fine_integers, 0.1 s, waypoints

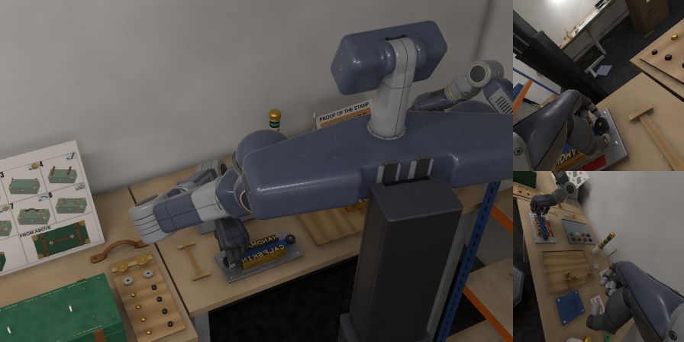R 400 -298 1106, 0 0 -100, 62 78 0, 20, tips 17 22 106, 17 71 107, 6 44 75, -10 40 66, -22 39 60. L 306 251 841, -7 -1 -100, 98 21 -7, 22, tips 15 -21 124, 15 -72 125, 6 -44 74, -10 -40 66, -21 -39 60. Base. Camera -804 438 2147, 73 -17 -66, -23 -97 0
39992,-29780,110588,-10361,-29647,-54,2038,1703,2221,10612,1687,7136,10709,622,4383,7452,-1009,4018,6615,-2151,3918,5958,30600,25097,84057,-19442,-23993,820,2160,1548,-2141,12390,1495,-7231,12537,622,-4370,7403,-967,-4028,6576,-2137,-3927,5967,0,0,0

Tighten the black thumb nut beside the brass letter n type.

39971,-29746,110648,-10360,-29646,-56,1997,1711,2273,10605,1688,7141,10706,622,4382,7493,-1014,4040,6676,-2113,3918,6045,30588,25050,84000,-19444,-23991,822,1552,1448,-2541,12390,1496,-6711,12538,617,-4387,7432,-971,-4020,6543,-2105,-3939,5942,7,46,1
